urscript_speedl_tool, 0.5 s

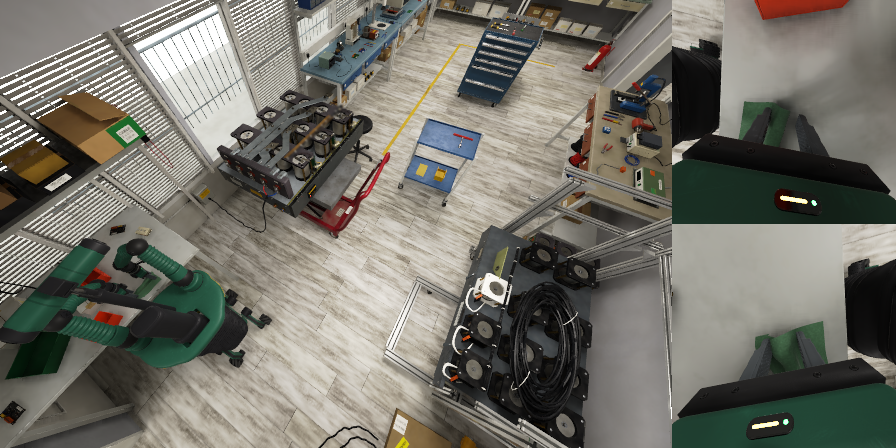R -1338 1551 439, 0 100 0, 85 0 -53, 42. L -1419 1551 311, 1 100 0, -85 1 53, 43. Base. Camera 2426, -2 88 48, 100 2 0

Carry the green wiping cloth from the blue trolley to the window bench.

speedl(in_tool([0.000, -0.027, -0.011, 0.00, 0.00, 0.00]), a=5) # right
rq_move(115) # right
speedl(in_tool([0.001, 0.026, -0.011, 0.00, -0.01, 0.00]), a=5) # left
rq_move(116) # left
set_base([0.000, 0.000, 0.000])
